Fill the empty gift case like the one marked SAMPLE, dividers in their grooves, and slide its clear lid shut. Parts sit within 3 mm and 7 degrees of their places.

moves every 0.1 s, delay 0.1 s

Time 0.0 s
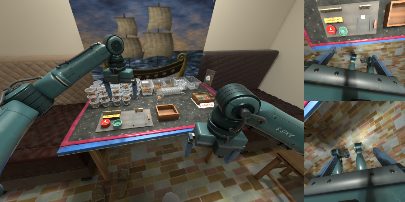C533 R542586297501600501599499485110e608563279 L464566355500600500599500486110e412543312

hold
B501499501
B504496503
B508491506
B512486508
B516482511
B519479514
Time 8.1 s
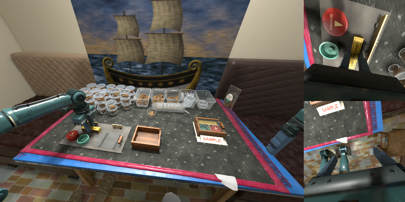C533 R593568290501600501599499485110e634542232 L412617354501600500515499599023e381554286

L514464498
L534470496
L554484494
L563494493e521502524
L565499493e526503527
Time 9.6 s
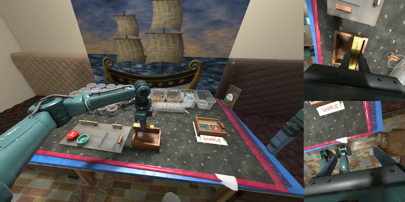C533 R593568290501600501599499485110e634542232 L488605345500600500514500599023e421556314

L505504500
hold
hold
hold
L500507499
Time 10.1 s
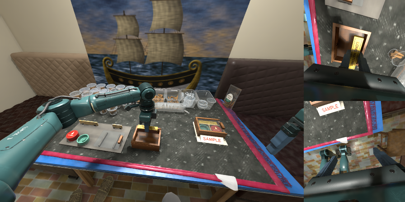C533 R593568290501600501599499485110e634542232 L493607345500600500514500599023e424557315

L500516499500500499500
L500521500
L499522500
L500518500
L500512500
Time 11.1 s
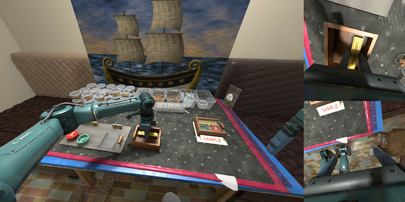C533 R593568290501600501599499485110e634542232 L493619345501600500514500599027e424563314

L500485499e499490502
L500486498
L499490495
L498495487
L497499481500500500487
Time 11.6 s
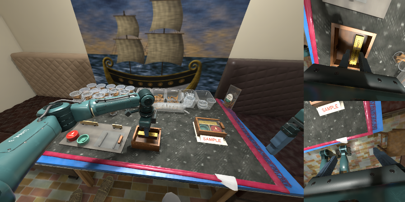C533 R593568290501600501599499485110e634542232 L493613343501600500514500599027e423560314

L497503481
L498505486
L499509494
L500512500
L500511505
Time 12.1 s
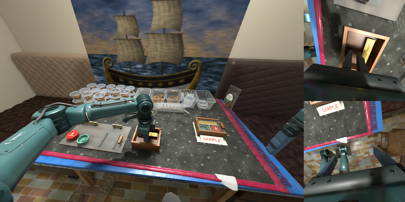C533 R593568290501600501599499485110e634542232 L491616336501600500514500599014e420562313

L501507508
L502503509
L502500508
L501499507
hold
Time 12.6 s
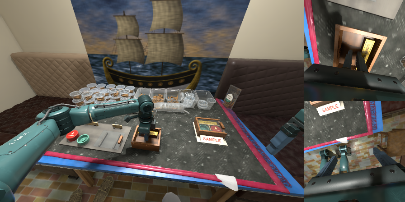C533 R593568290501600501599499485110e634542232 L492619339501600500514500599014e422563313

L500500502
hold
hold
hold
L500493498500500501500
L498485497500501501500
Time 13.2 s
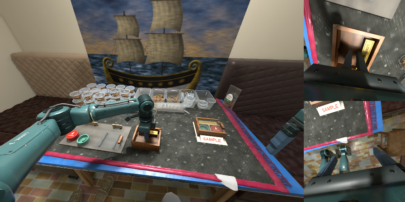C533 R593568290501600501599499485110e634542232 L492618341501600500514500599014e422563313

L490475498500504500500
L478469501500508500540e479482497
L459476502500515500540e465483490
L442488502499522500540e452490480
L433496502499524500538e448493473
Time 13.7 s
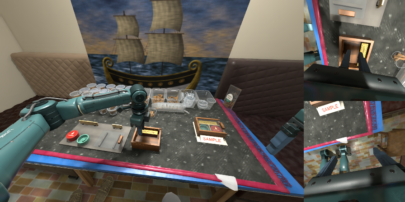C533 R593568290501600501599500485110e634542232 L482606340500600500527500596028e413556311

L433499502500524500500e451493469
L435500503500524500500e458494468
L435501503499524501500e462494466
L435502502499525501500e467494466
L435501502500525500500e470492465
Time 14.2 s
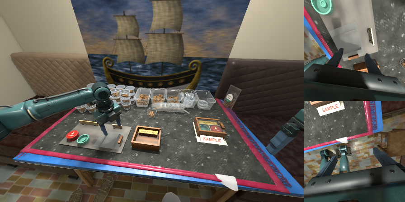C533 R593569290501600501599499485110e634542232 L445606341501600499567500574066e387553294

L436500502500524500500
L436500502500524501500
L438501502500524501500
L443502502500523500500
L453505502500519500500
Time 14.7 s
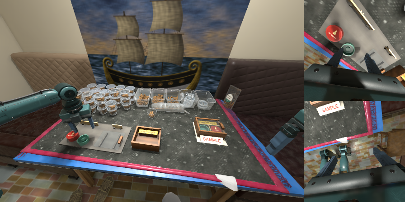C533 R593569290501600501599499485110e634542232 L410606342500600499593500536066e375549276

L464508502500515501500
L476509501500510501500
L487507500500505501500
L494504500500502500500
hold
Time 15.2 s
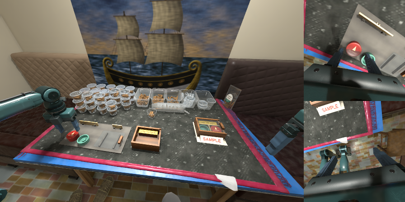C533 R593569290501600501599499485110e634542232 L392610343500600499599500512066e372549271

hold
hold
L501504500501496501500
L502509500501493501500
L502514499500492500500
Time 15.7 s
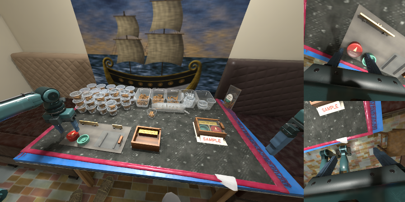C533 R593569290501600501599499485110e634542232 L392611343500600500599501514066e372549271

L501516500500494500500
L500514500500497500500
L500510500
L500505500
L500502500
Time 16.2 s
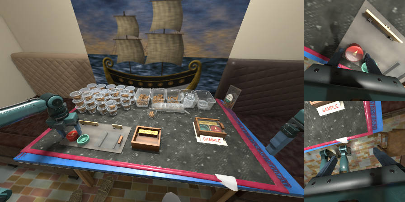C533 R593569290501600501599499485110e634542232 L392617343499600499597501523066e372550272

hold
L501500500500500500484
hold
L500500500
hold
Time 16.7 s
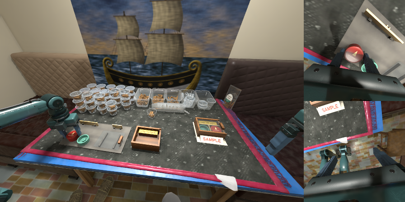C533 R593569290501600501599499485110e634542232 L392618343499600500597501523054e372551272

hold
hold
L500500500500500500496
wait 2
L500494500
L500485500
L503472500
L510464499
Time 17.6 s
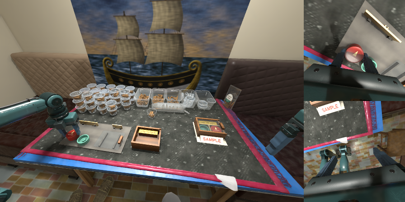C533 R593569290501600501599499485110e634542232 L392615343499600500597501523053e372550271

L530470498
L550483496e506497515
L560493495
L562497495
L562500495
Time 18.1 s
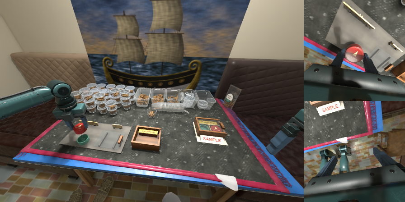C533 R593568290501600501599499485110e634542232 L412602341499600500597501523053e374548276

L561501495
L561500495
L561500496
L562500496e532504533
L562500496e537502533
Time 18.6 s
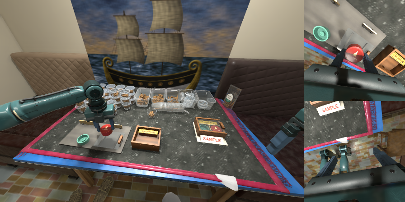C533 R593568290501600501599499485110e634542232 L446602339499600500597501523053e387552294

L561499496
L561500496
L558501496
L553503496
L542506496
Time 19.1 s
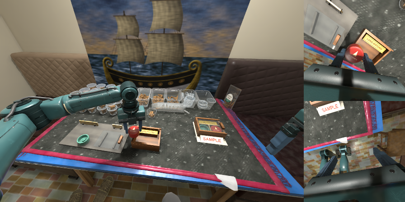C533 R593568290501600501599499485110e634542232 L479603337499600499597501523053e410554310

L531508497e527501509
L520508498
L512506499
hold
L501501500500501500500
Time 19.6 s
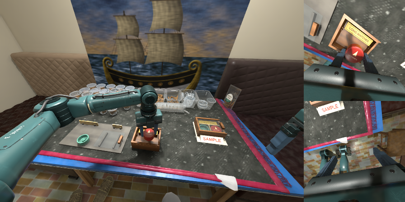C533 R593568290501600501599499485110e634542232 L495606335499600500597501523053e423555315

L500500500
hold
L500501500
L500504500
L501509499
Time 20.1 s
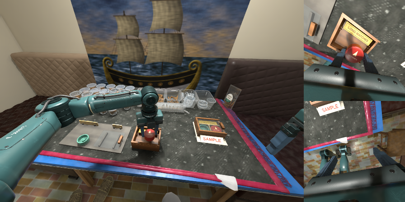C533 R593568290501600501599499485110e634542232 L495607335499600500598501522053e424556315

L501517499
L500521500
L500519501
L500514500
L500510500
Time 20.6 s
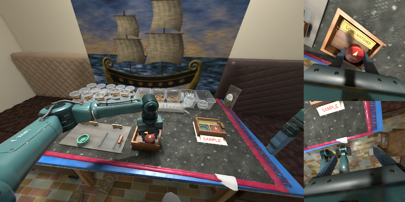C533 R593568290501600501599499485110e634542232 L496615335499600500598501522053e424560314

L500507500
L500504500
L500501500500500500514
L500500500500499500504
hold
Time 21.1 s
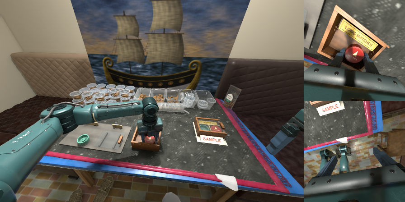C533 R593568290501600501599499485110e634542232 L496618335499600500597501522060e424562314

hold
L500499500
L500493500
L500487500500501499500
L500487500
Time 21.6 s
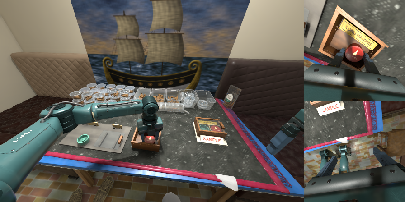C533 R593568290501600501599499485110e634542232 L496616335500600500597501523057e424561314

L501490500500502500529
L503494500500510500500
L506498500500519500500
L507500499500523500500
L507501499500522500500
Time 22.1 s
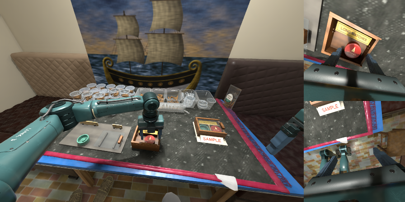C533 R593568290501600501599499485110e634542232 L497613335500600500600500503079e425559315

L505504499500514500500
L502507500e503499501
L500511500
L500512500
L504509499
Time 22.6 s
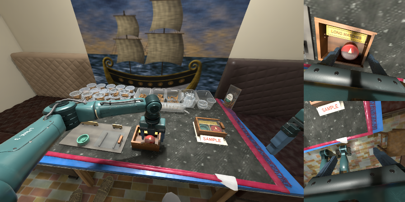C533 R593568290501600501599499485110e634542232 L499616335500600500599500486086e427559315

L509504499
L509501499
L507501499
L505500499
L503500499
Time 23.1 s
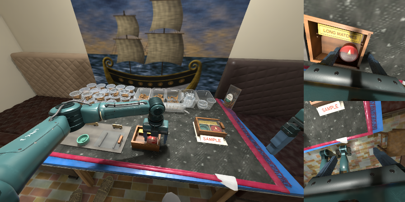C533 R593568290501600501599499485110e634542232 L503618335500600500599500486086e430561315

hold
hold
L499493500
L496485500
L487474501500498500500
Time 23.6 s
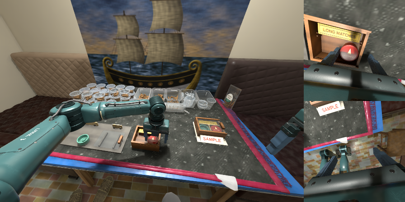C533 R593568290501600501599499485110e634542232 L503616334500600500599500486086e431560316

L475468502500494500460
L457476503500490500460
L442488504500487500460e448490484
L434497504499485500460
L434500505499485500460
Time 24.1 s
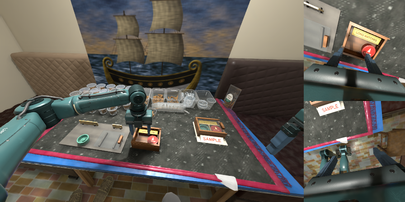C533 R593568290501600501599500485110e634542232 L481605336500600500600500503063e414554312

L434501504500485501460
L433500504500485501464
L433500504500485500500
L435500504499485500500
L437501504499486501500
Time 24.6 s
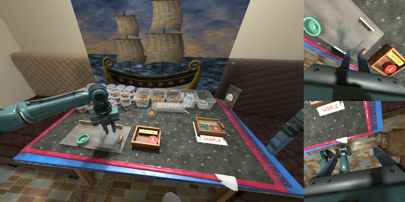C533 R593568290501600501599500485110e634542232 L444605338501600500595499531018e387553293

L441502504500486501500e476492468
L450506503500488500500e483493475
L462509502500491500500e489497482
L476509502500494501500e494498490
L486508501500497501500e497498495
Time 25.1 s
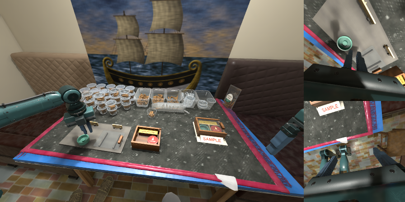C533 R593568290501600501599499485110e634542232 L419607339501600499586500550013e375550278

L494504501e499501498
hold
hold
hold
L500505500
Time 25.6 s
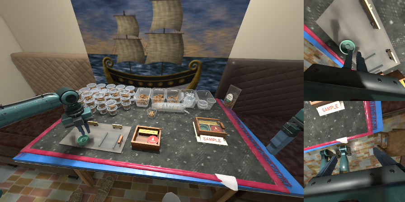C533 R593568290501600501599499485110e634542232 L415609339500600499585500553013e375549277

L499510500
L498516500
L499518500
L500515500
L500509500
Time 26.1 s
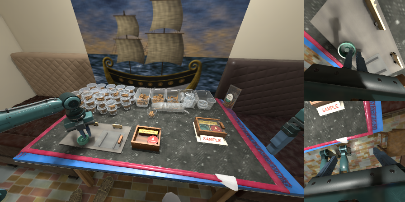C533 R593568290501600501599499485110e634542232 L415616339500600499585500553013e375551277

L500505500
hold
hold
L500499500501499500487
hold
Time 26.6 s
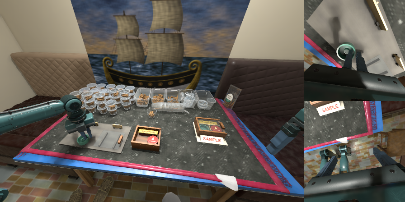C533 R593568290501600501599499485110e634542232 L415618339500600500585500553013e375552277

L499500500500500500500
hold
L500500500
hold
hold
L501494500
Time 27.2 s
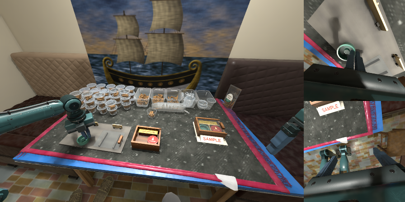C533 R593568290501600501599499485110e634542232 L415618339500600500585500553005e375551277

L501486500
L504473500
L511465500
L530471500
L550483500
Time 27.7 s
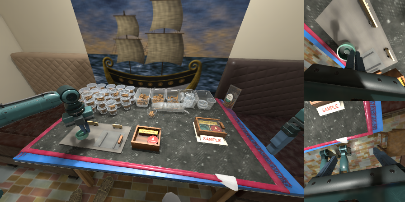C533 R593568290501600501599499485110e634542232 L417607340500600500585500553005e375549277

L558492500e522501533
L560497500
L561499500
L561500500
L560500501
